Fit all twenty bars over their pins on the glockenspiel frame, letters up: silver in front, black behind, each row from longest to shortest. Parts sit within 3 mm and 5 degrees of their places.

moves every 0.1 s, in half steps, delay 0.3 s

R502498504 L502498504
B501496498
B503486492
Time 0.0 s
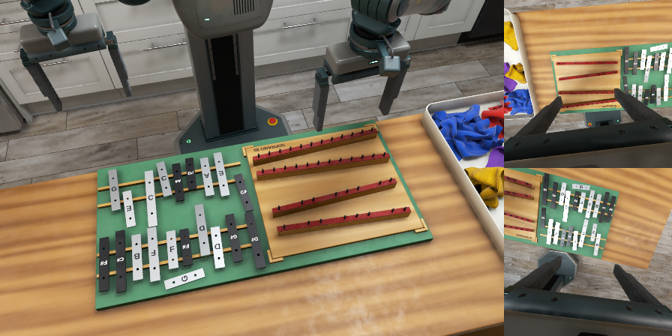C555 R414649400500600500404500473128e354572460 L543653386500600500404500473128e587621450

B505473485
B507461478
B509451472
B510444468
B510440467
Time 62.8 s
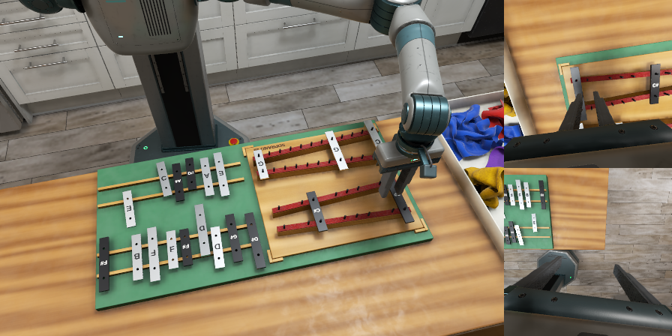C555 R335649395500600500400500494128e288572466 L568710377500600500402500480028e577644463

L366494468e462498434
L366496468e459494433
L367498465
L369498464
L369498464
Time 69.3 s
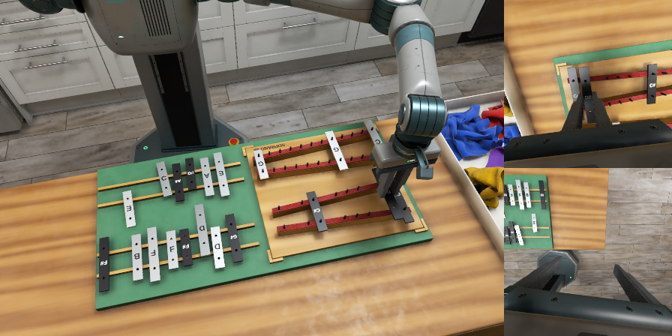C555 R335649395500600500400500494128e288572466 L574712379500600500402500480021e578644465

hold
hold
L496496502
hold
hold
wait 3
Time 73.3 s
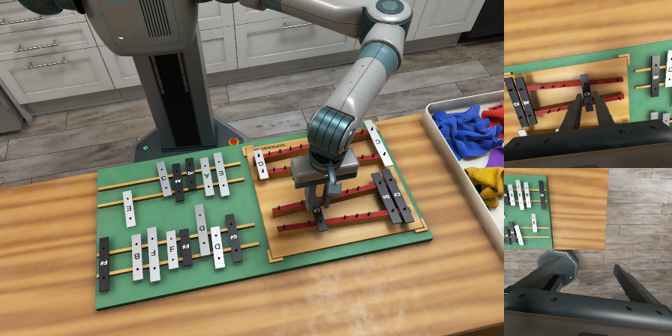C555 R335649395500600500400500494128e288573466 L522710368500600500402500480028e566643443

L367498473e423494421
L364500472e417498422
L359498472
L359496475
L359496475
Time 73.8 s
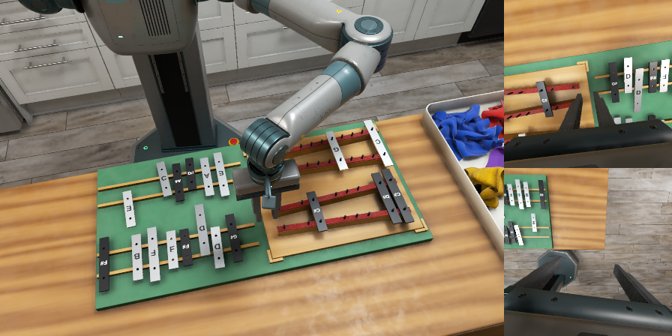C555 R335649395500600500400500494128e288572466 L495710362500600500402500480028e551642427

L361496471
L361498471e386500437
L362500473e383496443
L362498473
L364496472
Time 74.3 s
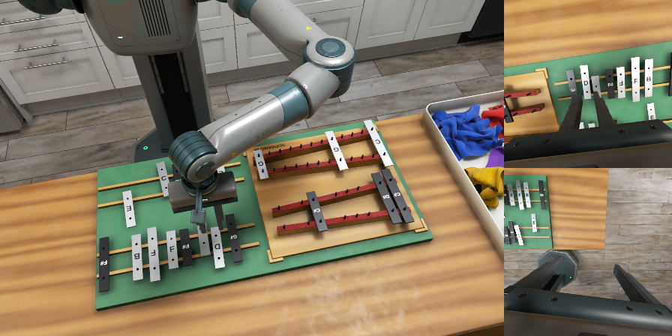C555 R335649395500600500400500494128e288572466 L461709355500600501402500480028e529643411

L364498472
L364502472
L367508473e359506475
L369514473e356506483
L381522474
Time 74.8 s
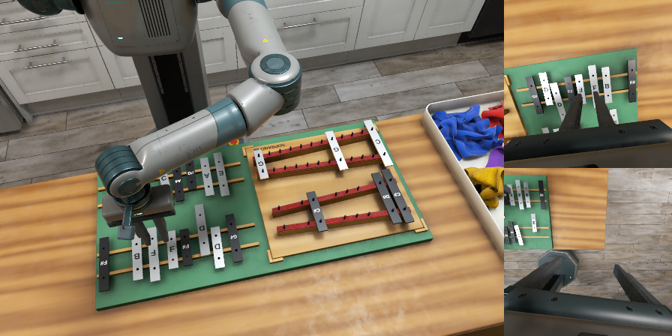C555 R334649395500600500400500494128e288573466 L431710348500600501402500480028e501643401

L394532476
L424540482
L456540490
L484528495
hold
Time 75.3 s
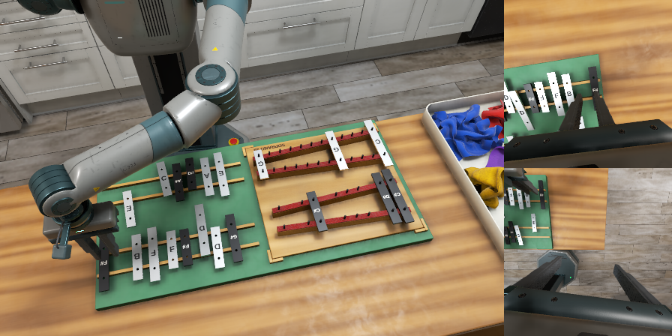C555 R334649395500600500400500494128e288572466 L407716343500600501402501480028e472646399

hold
hold
hold
hold
L504500503
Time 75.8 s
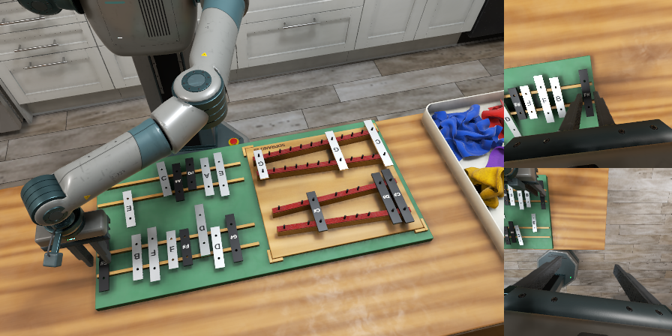C555 R335649395500600500400500494128e288572466 L406719342500600500402500480028e469648399

L506500503
hold
hold
hold
hold
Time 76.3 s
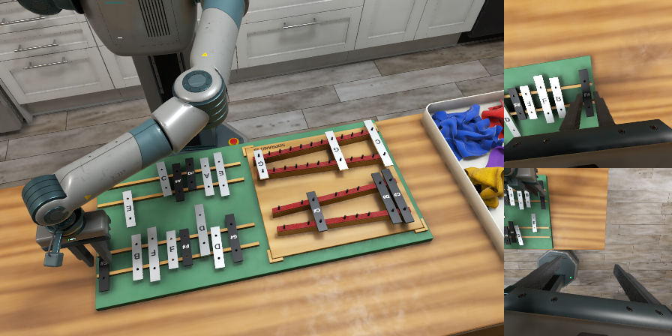C555 R334649395500600500400500494128e288572466 L406719342500600500402500480028e470648399

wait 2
L504506503500498500500
L505516504
L505526504
L504526503
hold
L501506502
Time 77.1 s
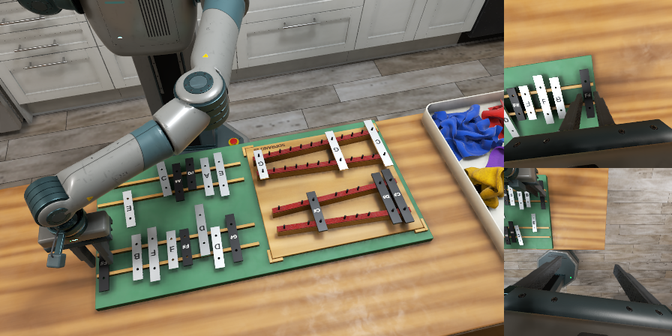C555 R334649395500600500400500494128e288572466 L407723342500600500402500480028e470650399

hold
L502500504
hold
L502498504500500500472
hold
hold
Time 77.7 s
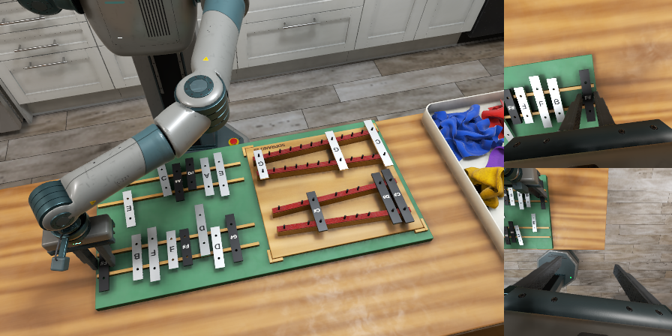C555 R334649395500600500400500494128e288572466 L407724342500600500402500480028e470651399

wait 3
L505476502
L511454503
L537434509e542460498
L567428518e577456499
L600438525e606464499
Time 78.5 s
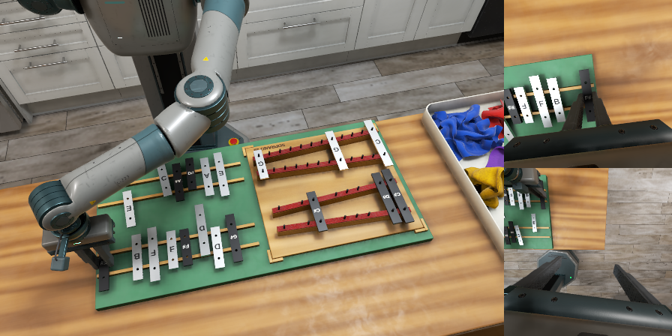C555 R334649395500600500400500494128e288572466 L407723342500600500402500480021e471650399

L619456531e625476507
L631476531
L637486530
L638492532
L638494532e624498535
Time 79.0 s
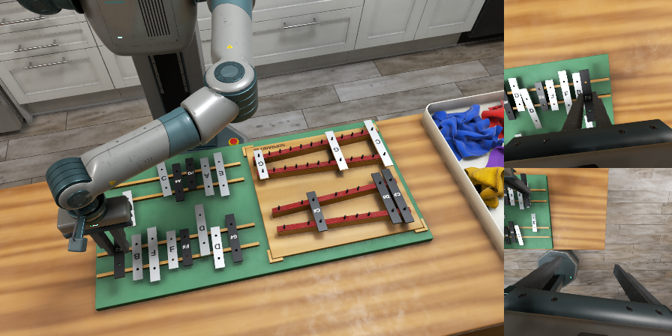C555 R335649395500600500400500494128e288573466 L424711346500600499402500480021e495642400

L639496534
L639498534
L636498533
L636498533
L636498533e602498561
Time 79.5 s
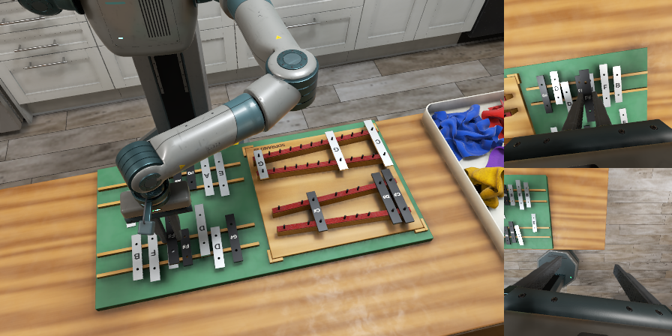C555 R334649395500600500400500494128e288573466 L454709353500600499402500480021e523642408

L637498534
L637498534
L636498533
L636500533
L639500534e578502576
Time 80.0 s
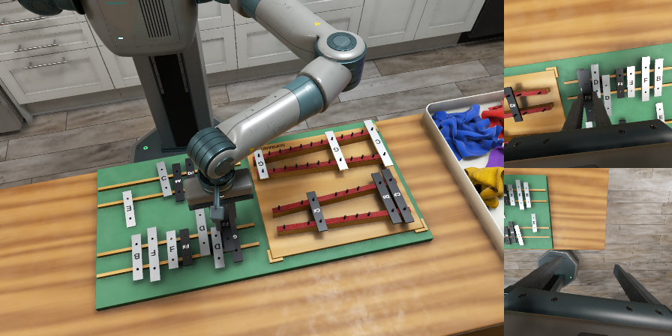C555 R335649395500600500400500494128e288573466 L484709360500600500402500480021e546642422

L641500533e572500577
L640498531e564498575
L640500531e557504571
Re504504495 L639498529e552502570
L637496530e544502565
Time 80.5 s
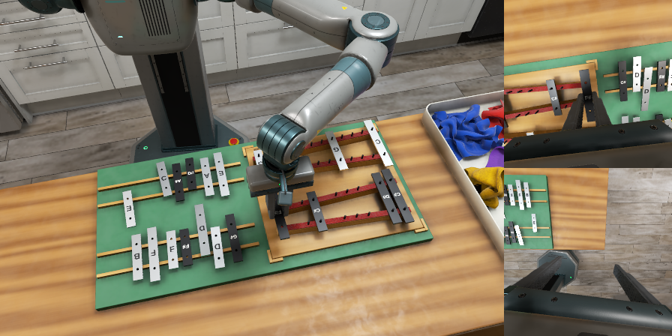C555 R335649395500600500400500494128e288572466 L517710367500600500402500480021e563643439

L633496530e539502563
L625498530e532502555
L616506528e526506547
L589514522e518508533
L561516517e511506524
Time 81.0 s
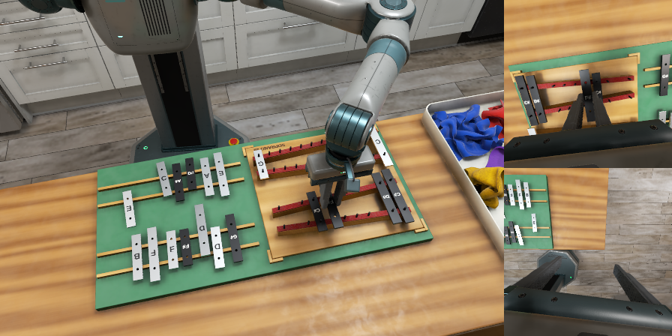C555 R335649395500600500400500494128e288572466 L544709373500600500402500480021e573643455

L531512511
hold
hold
hold
hold
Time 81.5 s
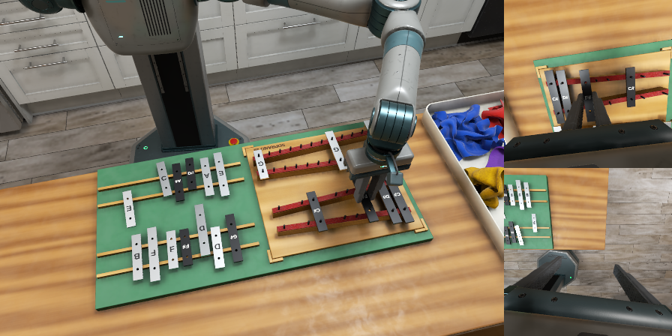C555 R335649395500600500400500494128e288572466 L560713377500600500402500480021e576644460

hold
hold
L496496500
hold
hold
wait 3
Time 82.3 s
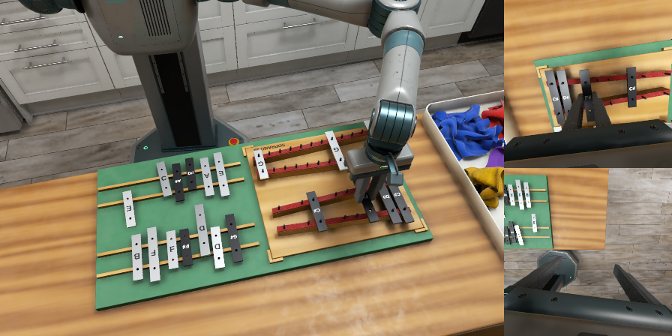C555 R335649395500600500400500494128e288572466 L560712377500600500402500480021e576644460

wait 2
L499502503
L500506504
L501512502
L501516502
L499520503
L499522503
hold
L498506501
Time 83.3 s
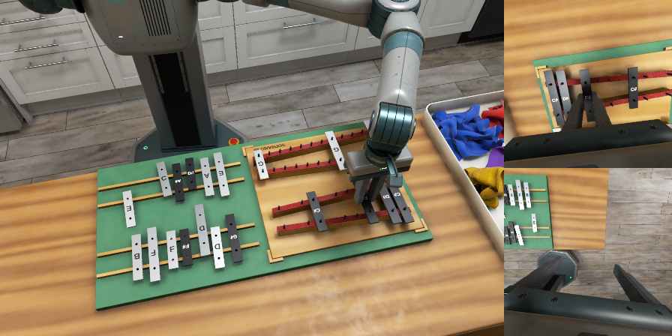C555 R335649395500600500400500494128e288572466 L560716377500600500402500480021e576645460

hold
hold
hold
L499498503500502500515
L499498503500502500507
